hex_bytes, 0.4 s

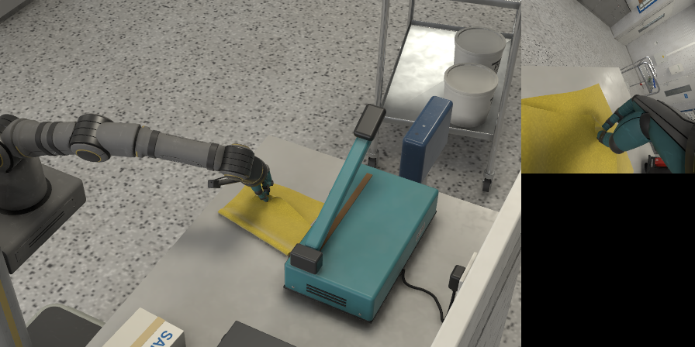R -18 1368 1452, 24 97 -7, 24 2 97, 0, tips 13 35 102, 14 47 103, 5 38 53. Camera 2288, -2 67 75, 100 2 0

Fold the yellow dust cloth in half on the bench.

95497D7A07A789359CFFF800800800800800800800800800
